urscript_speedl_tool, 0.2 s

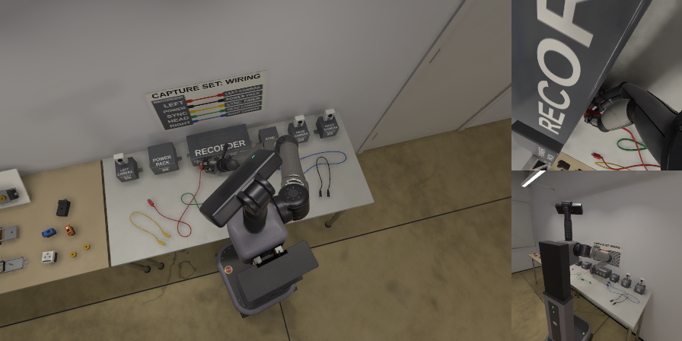R -241 1476 626, -98 10 18, 9 99 -6, 6, tips 11 29 104, 21 46 105, 3 48 106, -8 36 47. Base. Camera 1514, 1 93 38, 100 -1 0

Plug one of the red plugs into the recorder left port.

speedl(in_tool([-0.053, 0.012, -0.026, 0.00, 0.00, 0.00]), a=5)
rq_move(255)
set_thumb([0.000, 0.000, 0.000])
set_index([0.000, 0.000, 0.000])
set_middle([0.000, 0.000, 0.000])
set_ring([0.000, 0.000, 0.000])
set_base([0.002, 0.000, 0.00])
